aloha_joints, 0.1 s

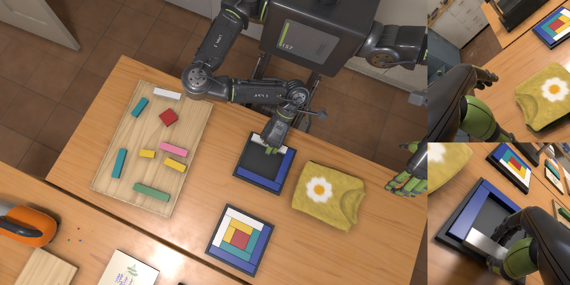R joints 85 8 -96 121 46 -103 111, 374 43 31, 6 -2 -100, 100 -2 6, 21, tips 15 28 124, 23 64 125, 6 64 125, -10 43 56, -22 42 51. L joints 4 114 27 119 105 -74 39, 384 329 291, 0 0 -100, -100 0 0, 96, tips 15 12 123, 21 -106 124, 4 -106 125, -13 -107 122, -28 -104 102. Torso joints 369. Base. Camera 692 -32 1014, -24 -12 -96, -41 91 -1
[0.077, 1.991, 0.476, 2.070, 1.825, -1.292, 0.677, 1.00, 0.015, 0.012, 0.123, 0.021, -0.106, 0.124, 0.004, -0.106, 0.125, -0.013, -0.107, 0.122, -0.028, -0.104, 0.102, 1.486, 0.141, -1.677, 2.111, 0.795, -1.806, 1.930, 0.22, 0.015, 0.028, 0.124, 0.023, 0.064, 0.125, 0.006, 0.064, 0.125, -0.010, 0.043, 0.056, -0.022, 0.042, 0.051, 0.369, 0.000, 0.000, 0.000]

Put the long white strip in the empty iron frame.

[0.077, 1.991, 0.476, 2.070, 1.825, -1.292, 0.677, 1.00, 0.015, 0.012, 0.123, 0.021, -0.106, 0.124, 0.004, -0.106, 0.125, -0.013, -0.107, 0.122, -0.028, -0.104, 0.102, 1.480, 0.143, -1.684, 2.112, 0.788, -1.804, 1.932, 0.06, 0.016, 0.040, 0.121, 0.023, 0.059, 0.125, 0.007, 0.058, 0.124, -0.011, 0.042, 0.056, -0.021, 0.042, 0.051, 0.369, 0.000, 0.000, 0.000]
